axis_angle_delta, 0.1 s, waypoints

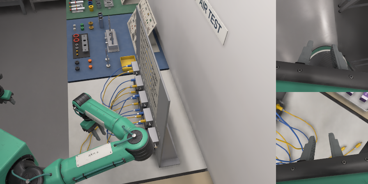R 427 -272 228, -9 -42 -91, -99 15 2, 30. L 394 347 162, 25 9 -96, 34 -94 1, 40. Base. Camera -95 -759 1355, 58 31 -76, 47 -88 0

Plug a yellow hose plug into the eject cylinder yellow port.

right position: -2.5 2.5 -1.5; rotation: -0.04 0.01 -1.00 13.1; gripper: 3.0
left position: 0.0 0.0 0.0; rotation: 0.34 0.31 -0.89 0.3
base: 0.0 0.0 0.0
